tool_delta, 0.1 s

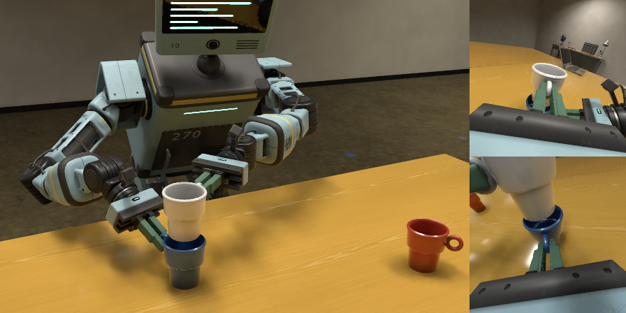R -133 556 1010, 67 47 -58, -66 0 -76, 9. L -63 446 1026, -41 7 -91, -91 -2 41, 9. Camera 621, 1 34 94, 100 -2 0

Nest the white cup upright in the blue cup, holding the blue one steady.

R500500500500500500491 L491499504500500500492
